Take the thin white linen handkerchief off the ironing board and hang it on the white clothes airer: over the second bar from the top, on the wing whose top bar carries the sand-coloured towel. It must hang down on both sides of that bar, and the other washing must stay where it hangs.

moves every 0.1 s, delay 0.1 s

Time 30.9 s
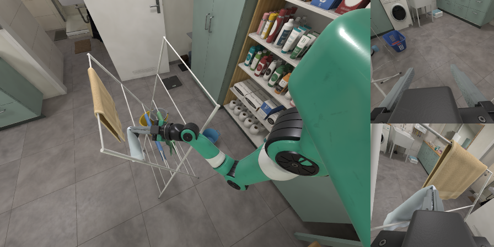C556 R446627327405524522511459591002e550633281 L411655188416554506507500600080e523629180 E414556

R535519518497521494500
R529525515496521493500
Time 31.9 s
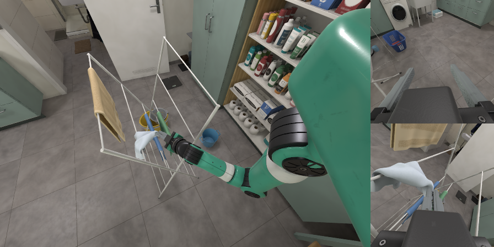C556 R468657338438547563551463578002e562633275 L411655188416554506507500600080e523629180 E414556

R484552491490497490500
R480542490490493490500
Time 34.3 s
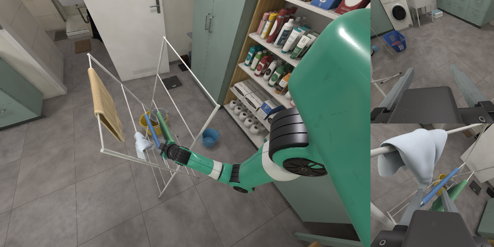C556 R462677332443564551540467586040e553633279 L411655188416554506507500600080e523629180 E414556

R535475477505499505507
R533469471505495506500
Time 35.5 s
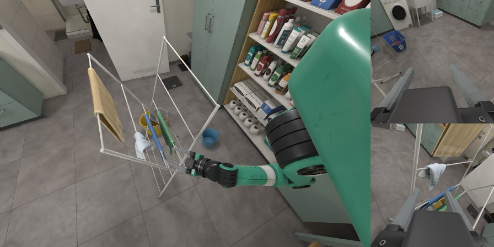C556 R485647305422545543527462589054e594622280 L411655188416554506507500600080e523629180 E414556

R500500500
R500500500500500500500
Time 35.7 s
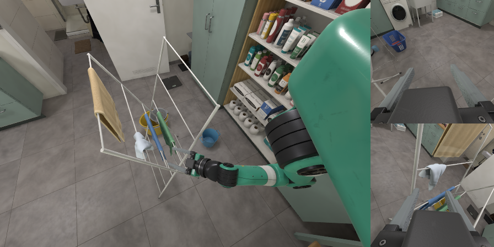C556 R485647304422545542526462589057e594622280 L411655188416554506507500600080e523629180 E414556

hold
hold
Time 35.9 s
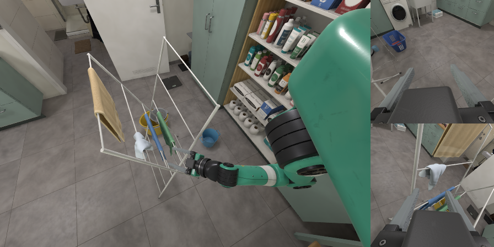C556 R485647305422545542526462589057e594622280 L411655188416554506507500600080e523629180 E414556

hold
hold
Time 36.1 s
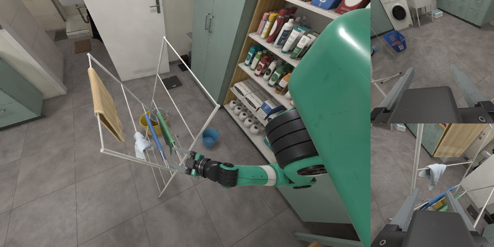C556 R485647304422545542526462589057e594622280 L411655188416554506507500600080e523629180 E414556

hold
hold
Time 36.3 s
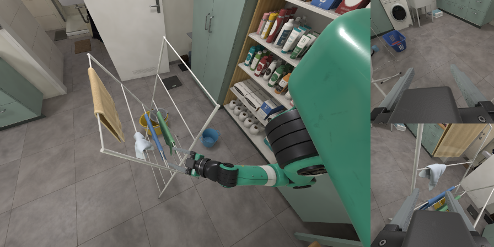C556 R485647304422545542526462589057e594622280 L411655188416554506507500600080e523629180 E414556

hold
hold
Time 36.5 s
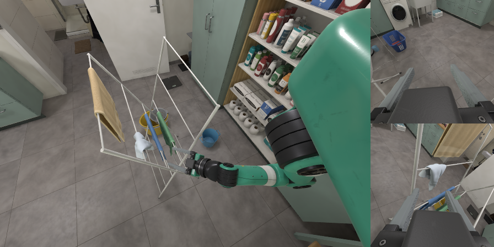C556 R485647304422545542526462589057e594622280 L411655188416554506507500600080e523629180 E414556

hold
hold
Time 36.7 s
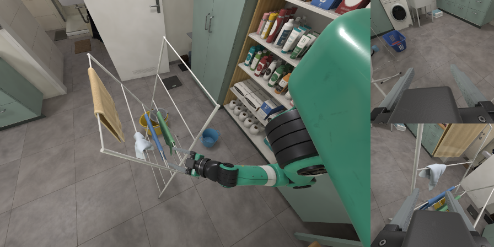C556 R485647304422545542526462589057e594622280 L411655188416554506507500600080e523629180 E414556

done
